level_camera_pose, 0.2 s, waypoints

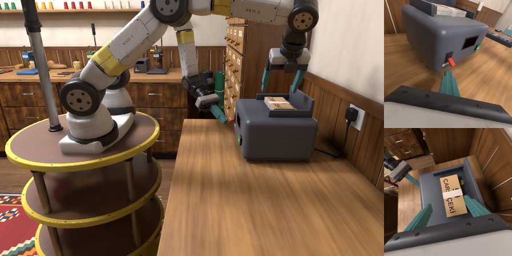R 294 201 851, 3 86 50, 100 0 -5, 90. L 137 386 1036, 54 50 -68, -78 -1 -63, 0. Camera 439, 0 38 93, 100 1 0
R574550463503586550600500495090 L534596509554550432422499437000

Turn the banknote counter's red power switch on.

R569544453503586550600500495090 L538599505554550432422500437000
